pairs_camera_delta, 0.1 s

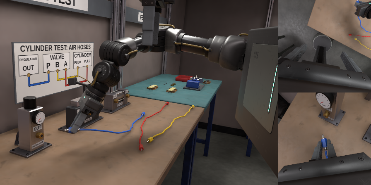R -217 118 817, -52 85 3, -32 -23 92, 16. L 26 -117 537, -6 97 23, 16 -21 96, 110. Camera 403, 6 -97 -23

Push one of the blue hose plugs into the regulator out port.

R: position x=-15 y=+7 z=-26 rotation rx=-0.4 ry=+14.6 rz=+3.4 grip=-16 | L: position x=+0 y=+0 z=+0
